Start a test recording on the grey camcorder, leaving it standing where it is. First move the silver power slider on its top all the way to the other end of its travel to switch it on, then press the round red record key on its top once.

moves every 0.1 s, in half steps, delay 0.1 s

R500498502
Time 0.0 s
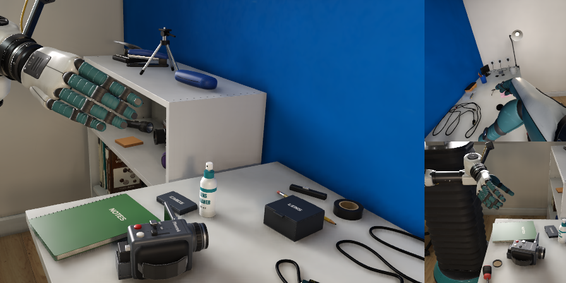C519 R470539396582554516534476409096t515488623i521606624m504606625r487607622l472604602e357524366

Rt507504501i500503499m500501500
Rt537526501i501509496m500509499r500504499
Rt558557487i503525486m500522495r499513495l497504497
Rt550582467i505530479m500539483r497528485l494509493
Rt510588453i505528478m500535479r496531480l490516486
R499496504t485561464i503516485r496521484l491516485
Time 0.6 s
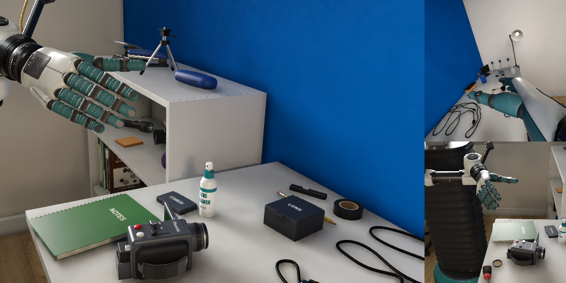C519 R470539396582554516534476409065t580556603i525631609m504639615r486628612l468608600e357524366

Ri501505495m501509491l494508492
Rt488509496i498497503m500502499r499502498
Rt495494506i493473521m500480515r500489509l499499501
Rt492479512i491441528m499425520r503447521l502477512
Rt483465510i493421519m501398485r506409497l510438506
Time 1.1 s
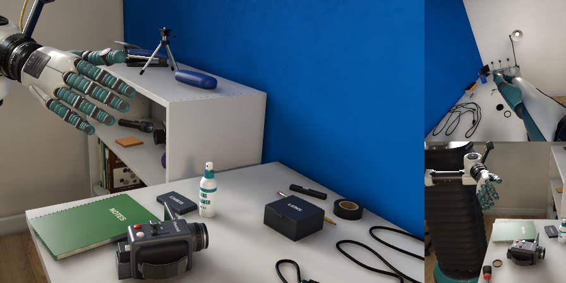C519 R470539396582554516534476409021t557597581i522626613m504639614r483635607l461617592e357524366

Rt471457500i497438506m503420455r507415458l515425477
Rt473464493m502466454r504453450l512449457
Rt482478495i501489498l508482466
Rt491490496i500497499m500499494r500499491
Rt496498497i500497499r500500495l501500495
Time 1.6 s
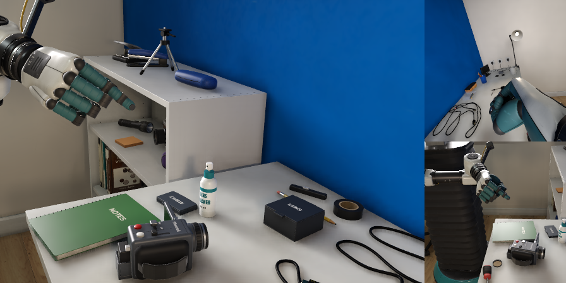C519 R470539396582554516534476409000t524547583i517554626m506544576r490540571l477538564e357524366

R501514506495500503500t498498498i500496499l500501496
R504540511491500509500m500500499
R508568515486502514500t499499500i500499500
R509586522481502517500i500499500
R508596524476502523500
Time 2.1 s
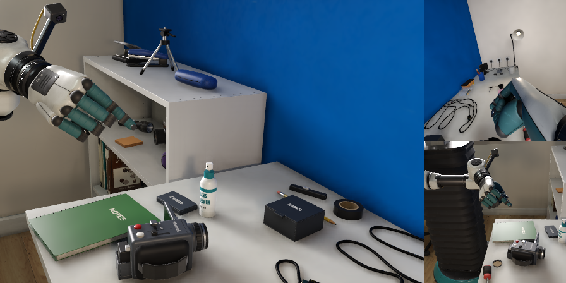C519 R471549398578561511535472411000t521544581i517548625m506544574r490540567l478539560e356530373

R508598524474502524500
R508592524474502526500
R509582522474502526500
R507566517476502523500
R504546513481502519500
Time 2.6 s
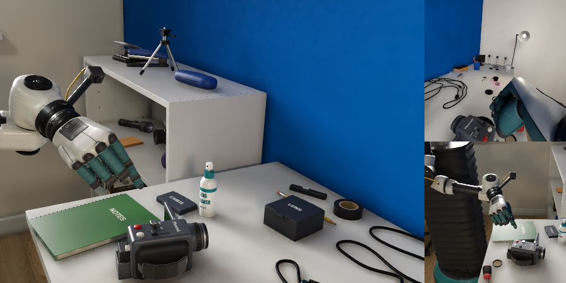C519 R473573402563577494541461418000t521544581i517548624m506544574r490540567l478539560e358539394

R501526508488500512500
hold
hold
hold
hold
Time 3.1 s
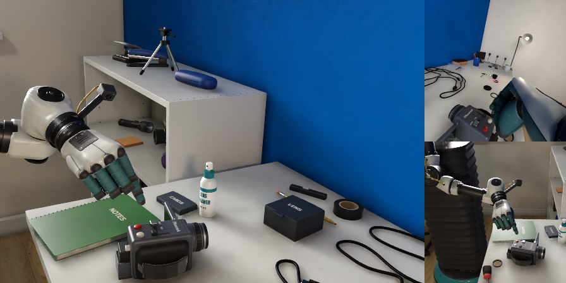C519 R473579403558581488543458420000t521544581i517548624m506544574r490540567l478539560e360540400

hold
R500496502
R500494502
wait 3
R503510519500502500500
R507524533
